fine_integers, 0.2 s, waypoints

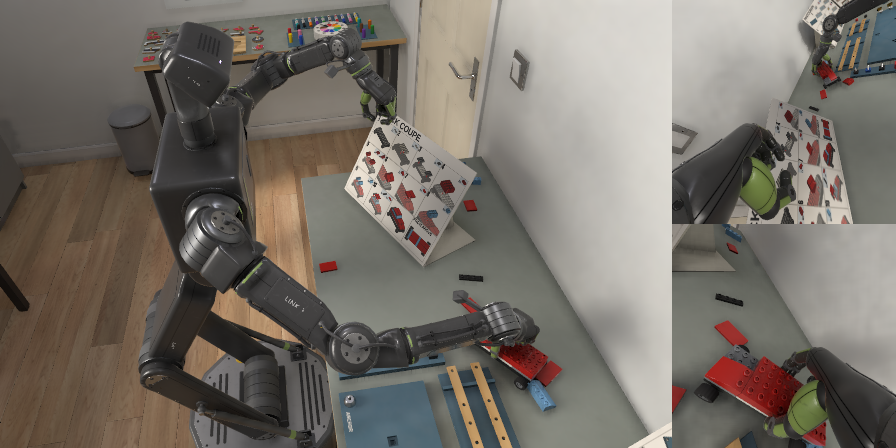R 635 -284 53, 0 0 -100, 81 59 0, 63, tips 15 7 125, 24 85 125, 6 85 125, -10 40 66, -21 39 60. L 445 269 325, 0 0 -100, -77 64 0, 6, tips 17 -32 107, 18 -62 108, 6 -43 74, -10 -40 66, -21 -39 59. Base. Camera 212 -909 1061, 6 73 -68, 99 -13 -5
63456,-28417,5277,14257,27984,62,6333,1527,664,12473,2356,8460,12550,642,8533,12545,-988,4039,6644,-2131,3910,5978,44493,26940,32465,-13285,28465,15,571,1702,-3219,10669,1774,-6232,10813,645,-4349,7391,-951,-4015,6580,-2130,-3878,5945,0,0,0

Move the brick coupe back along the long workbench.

63415,-28462,5278,14267,27995,-88,5652,1533,1429,12472,2334,8234,12550,597,8366,12544,-1009,3991,6551,-2144,3908,5949,44427,26894,32504,-13120,28536,-12,558,1706,-3200,10673,1749,-6238,10806,642,-4349,7401,-952,-3967,6498,-2086,-3881,5883,13,32,2
